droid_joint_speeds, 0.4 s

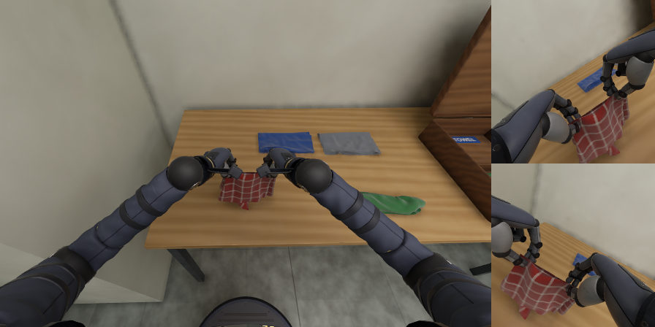R joints 27 30 -43 122 15 -74 54, 513 -68 181, 17 27 -95, 98 7 20, 0, tips 15 40 123, 23 55 125, 6 55 124, -10 43 56, -22 42 51. L joints 29 28 -45 120 16 -74 51, 511 45 181, 15 -26 -95, -97 15 -19, 0, tips 16 -39 123, 24 -55 125, 6 -54 124, -11 -43 56, -22 -42 51. Torso joints 774. Base. Head 0 50. Camera 128 0 681, 64 0 -77, 0 -100 0

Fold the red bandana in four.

[0.08, -0.04, 0.30, -0.17, 0.53, 0.21, -0.02, 1.00, 0.000, 0.000, 0.000, 0.000, 0.000, 0.000, 0.000, 0.000, 0.000, 0.000, 0.000, 0.000, 0.000, 0.000, 0.000, 0.62, -0.25, -0.08, -0.20, 0.19, -0.75, -0.20, 1.00, 0.000, 0.000, 0.000, 0.000, 0.000, 0.000, 0.000, 0.000, 0.000, 0.000, 0.000, 0.000, 0.000, 0.000, 0.000, 0.000, 0.000, 0.000, 0.000, 0.00, 0.00]
